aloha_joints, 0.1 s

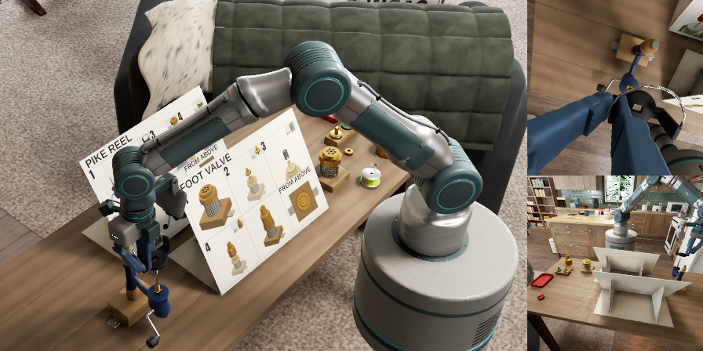R joints -58 42 80 0 58 -128, 373 543 249, 0 0 -100, 10 -99 0, 6. Torso joints 263. Base. Camera -522 1134 1410, 52 -55 -66, -70 -71 3
[-1.009, 0.729, 1.403, -0.004, 1.005, -2.230, 0.06, 0.263, 0.000, 0.000, 0.000]

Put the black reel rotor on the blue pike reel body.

[-1.011, 0.750, 1.418, -0.004, 0.969, -2.245, 0.00, 0.263, 0.000, 0.000, 0.000]
